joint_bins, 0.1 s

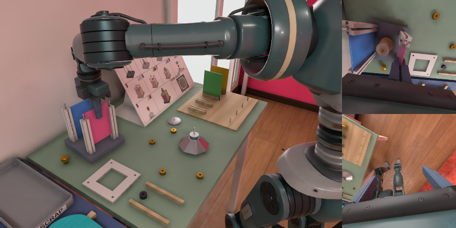R joints 92 53 -62 120 -73 115 -109, 357 -215 383, 0 0 -100, 0 -100 0, 110. L joints 68 103 -90 89 -84 68 -62, 273 623 145, 0 -1 -100, -74 -67 0, 2. Torso joints 457. Base. Camera -458 493 614, 82 -12 -55, -15 -99 0

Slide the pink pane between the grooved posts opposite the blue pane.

128 128 128 128 128 128 128 255 128 128 127 128 128 127 128 0 128 128 128 128
